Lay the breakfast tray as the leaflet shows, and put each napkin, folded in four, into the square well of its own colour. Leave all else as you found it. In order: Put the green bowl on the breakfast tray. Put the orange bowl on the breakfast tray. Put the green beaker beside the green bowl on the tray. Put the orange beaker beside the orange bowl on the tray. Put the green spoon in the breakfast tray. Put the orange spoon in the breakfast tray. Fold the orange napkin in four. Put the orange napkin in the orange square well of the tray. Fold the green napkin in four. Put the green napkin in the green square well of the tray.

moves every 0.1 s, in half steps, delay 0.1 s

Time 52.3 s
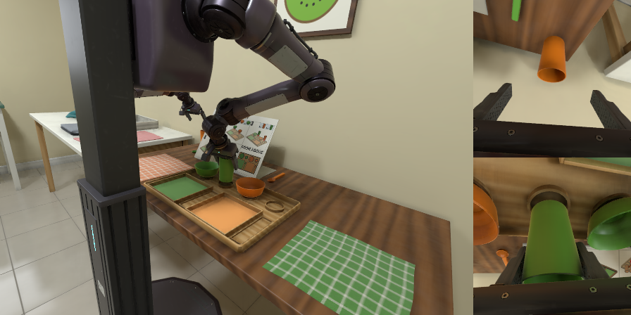C519 R498584470526582551411500545064e555496415 L445562603529577557411501545110e379517501

hold
hold
R500500498
R499504498
R499508496e500502498
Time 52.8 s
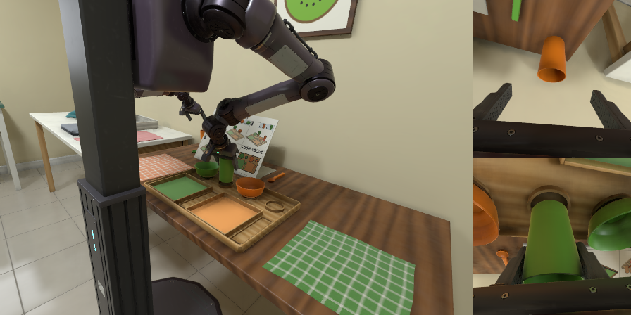C519 R498584470525582551411500546064e555496415 L445562603529577557411501545110e379517501

R501508496e501502496
R501512496e499498506
R499514498
R499512498
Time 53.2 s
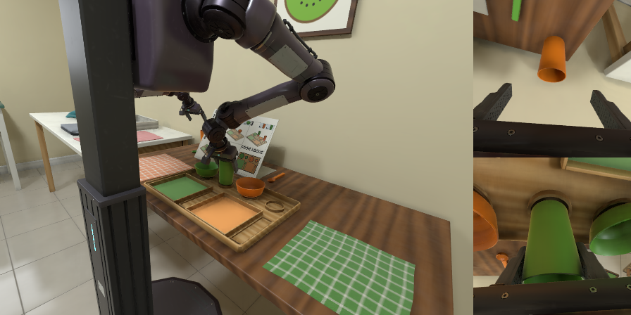C519 R498587469526582551411500546064e555496416 L445562603529577557411501545110e379517501

R499510496
R501508496
R501506496
hold
